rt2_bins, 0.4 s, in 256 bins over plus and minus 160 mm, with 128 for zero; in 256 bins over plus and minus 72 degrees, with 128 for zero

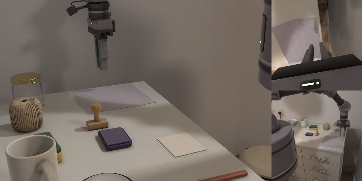R 629 74 81, 0 0 -100, 75 -66 0, 22. Camera 52 977 363, 43 -84 -33, -90 -44 -3

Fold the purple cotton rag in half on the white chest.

0 129 127 93 128 128 128 205
